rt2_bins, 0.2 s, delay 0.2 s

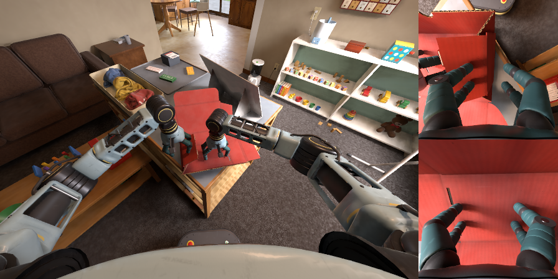R 482 -51 836, 0 0 -100, -14 99 0, 85, tips 18 -50 131, 19 50 131, -19 50 131, -19 -51 131. L 459 106 920, 2 -9 -100, -15 99 -9, 50, tips 19 33 131, 19 -33 131, -19 -34 131, -19 33 131. Base. Head -3 53. Camera 126 -2 1416, 61 -3 -80, -5 -100 0

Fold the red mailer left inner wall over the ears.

0 128 128 128 128 128 128 63 128 128 128 128 128 128 128 128 128 128 128 128 128 130 126 134 128 128 137 128 128 128 128 128 128 128 129 129 128 128 128 128 128 128 128 128
